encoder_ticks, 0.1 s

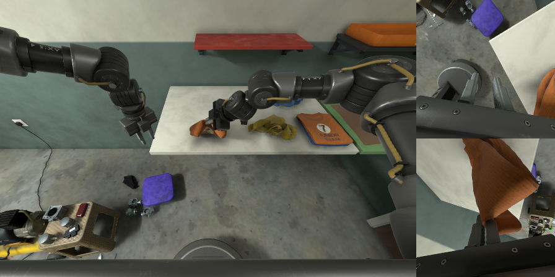R joints 97 21 -103 104 -42 -21 67, 608 -3 960, 48 49 -73, -83 0 -55, 5. L joints 117 28 -127 106 -61 16 31, 522 242 944, 0 0 -100, 73 -69 0, 28. Torso joints 699. Base. Head 0 49. Camera 129 0 1393, 66 0 -75, 0 -100 0
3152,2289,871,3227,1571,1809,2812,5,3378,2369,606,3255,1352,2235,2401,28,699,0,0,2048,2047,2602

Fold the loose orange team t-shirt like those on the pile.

3204,2287,908,3174,1502,1953,2853,0,3379,2369,606,3255,1352,2235,2402,28,699,0,0,2048,2047,2602
